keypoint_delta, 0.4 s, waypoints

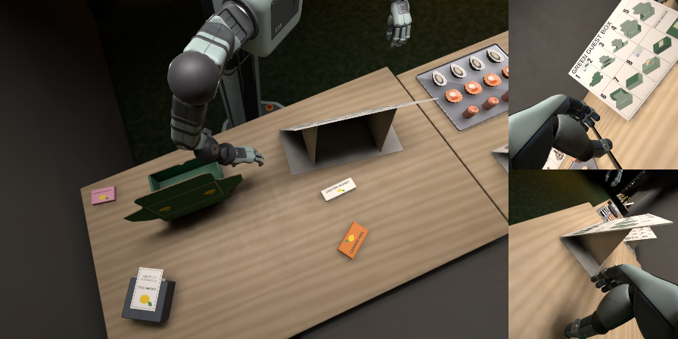R -80 837 352, -1 100 0, 97 0 24, 71, tips 13 -2 105, 18 81 106, 3 81 105, -11 82 102. L 428 757 756, 4 97 -25, -13 26 96, 31, tips 12 -18 104, 18 -61 105, 3 -61 105, -11 -61 102. Base. Camera 1732, -6 93 36, 100 6 0

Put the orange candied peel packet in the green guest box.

R568499471494499510507499489t500500500i500499500m500501500r500501500 L500500500501499495500501503t500500500i500500500m500500500r500500500 B500500500
